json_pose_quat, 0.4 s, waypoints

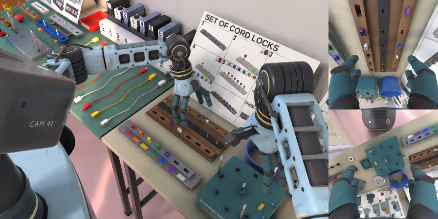R 471 56 249, 0 0 -100, 0 100 0, 112, tips 19 -66 131, 19 66 131, -19 66 131, -19 -66 131. L 492 369 82, 13 -32 -94, 93 37 0, 105, tips 19 60 131, 19 -61 132, -19 -60 132, -19 61 132. Base. Camera 158 -196 791, 26 63 -73, 92 -40 -2
{"right": {"position": [0.471, 0.056, 0.249], "rotation": [0.001, 0.000, -1.000, 0.001], "gripper": 0.112, "thumb": [0.019, -0.066, 0.131], "index": [0.019, 0.066, 0.131], "middle": [-0.019, 0.066, 0.131], "ring": [-0.019, -0.066, 0.131]}, "left": {"position": [0.492, 0.369, 0.082], "rotation": [0.144, 0.552, 0.816, -0.096], "gripper": 0.105, "thumb": [0.019, 0.060, 0.131], "index": [0.019, -0.061, 0.132], "middle": [-0.019, -0.060, 0.132], "ring": [-0.019, 0.061, 0.132]}, "base": [0.000, 0.000, 0.000]}

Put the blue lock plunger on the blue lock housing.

{"left": {"position": [0.514, 0.376, 0.075], "gripper": 0.071, "thumb": [0.019, 0.041, 0.131], "index": [0.019, -0.043, 0.132], "middle": [-0.019, -0.042, 0.131], "ring": [-0.019, 0.043, 0.132]}}
